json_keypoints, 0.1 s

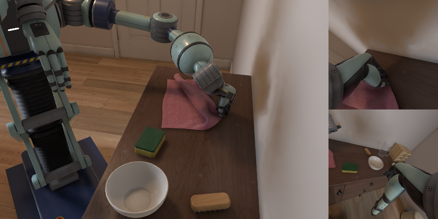R 450 46 1046, 0 0 -100, 100 0 0, 96, tips 15 -12 123, 21 106 124, 4 106 125, -13 107 122. L 600 523 818, -1 4 -100, 24 -97 -4, 3, tips 15 -33 126, 21 -51 126, 4 -51 126, -13 -47 121. Camera 1125 -66 1418, -66 43 -61, 54 84 0
{"right": {"points": [450.3, 45.7, 1166.0, 392.4, 45.9, 1045.9, 508.4, 45.9, 1046.0], "thumb": [14.9, -12.0, 123.1], "index": [21.1, 105.6, 124.2], "middle": [3.9, 106.3, 125.3], "ring": [-12.6, 106.7, 121.6]}, "left": {"points": [601.3, 518.8, 937.5, 603.1, 512.3, 817.2, 597.6, 534.2, 818.0], "thumb": [15.1, -33.5, 125.7], "index": [21.1, -50.9, 125.8], "middle": [3.6, -51.3, 126.4], "ring": [-12.8, -47.4, 121.5]}}

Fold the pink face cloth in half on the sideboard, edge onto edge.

{"right": {"points": [451.1, 46.2, 1165.6, 393.2, 46.3, 1045.6, 509.2, 46.4, 1045.6]}, "left": {"points": [601.9, 518.1, 932.6, 602.9, 512.9, 812.3, 598.1, 532.3, 813.1], "thumb": [16.1, -53.7, 118.8], "index": [20.1, -38.0, 120.8], "middle": [4.5, -45.0, 123.4], "ring": [-12.7, -46.5, 121.1]}}
